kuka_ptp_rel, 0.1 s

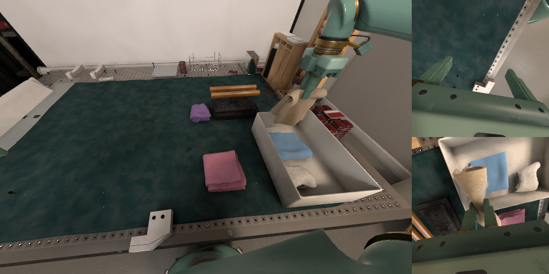R joints 137 62 -121 87 -112 118 -101, 498 -427 1033, -8 1 -100, -99 14 8, 13. L joints 124 84 -93 122 148 -129 -3, 387 393 1033, 5 0 -100, -100 -1 -5, 106. Torso joints 258. Base. Camera 175 -17 1288, 63 -15 -76, -22 -97 0

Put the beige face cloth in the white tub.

R: PTP_REL {A1 0.02, A2 0.14, A3 0.02, A4 0.13, A5 -0.06, A6 -0.13, A7 -0.09}
R: GRIP(7.5)
